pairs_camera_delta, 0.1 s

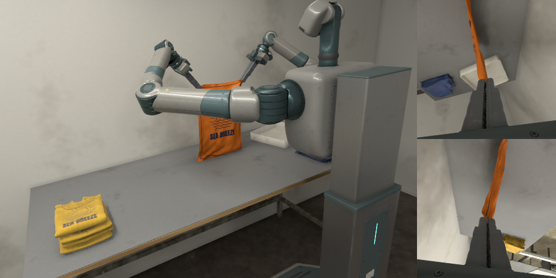R 190 -326 1577, -55 83 7, 48 39 -79, 2. L -51 -263 1457, 57 53 62, -49 -39 78, 2. Base. Camera 665, -8 -94 -34

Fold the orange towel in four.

R: position x=+14 y=+26 z=-15 rotation rx=-1.7 ry=-0.1 rz=-0.9 grip=-2 | L: position x=+13 y=+26 z=-15 rotation rx=-1.7 ry=+0.4 rz=-0.8 grip=-2 | base forward=+0 left=+0 turn_left=+0.0
